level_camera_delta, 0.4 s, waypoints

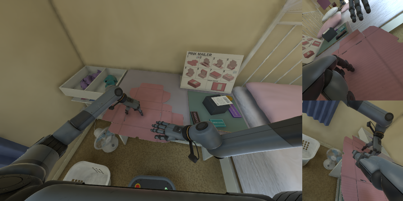R 93 532 202, -4 100 3, -83 -5 56, 28, tips 58 103 74, 33 143 96, 6 153 101, -22 144 97. L -112 586 409, 3 100 0, -100 3 2, 65, tips 17 11 121, 28 -97 126, 6 -44 75, -13 -40 66. Base. Head 3 48. Camera 1362, 0 74 67, 100 0 0

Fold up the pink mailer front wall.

R466521455502502502499t501500500i500500501m500500501r500500500 L499505499500500501485t500496501i499506502m500500500r500500500 B500500500 E501500
